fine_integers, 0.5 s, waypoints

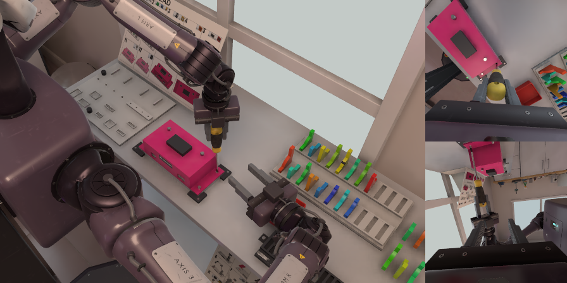R 374 -269 237, 14 99 -6, -99 14 4, 50. L 450 -113 190, 0 -1 -100, 77 -64 0, 31. Base. Camera -76 -599 1038, 46 44 -77, 69 -73 0
37378,-26914,23655,-11208,13468,11151,5026,45040,-11254,18971,28375,13306,-73,3094,0,0,0

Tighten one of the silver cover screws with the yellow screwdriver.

37412,-26882,23649,-11157,13565,11163,5026,45234,-11118,18786,31105,-4234,-73,8,-10,60,2
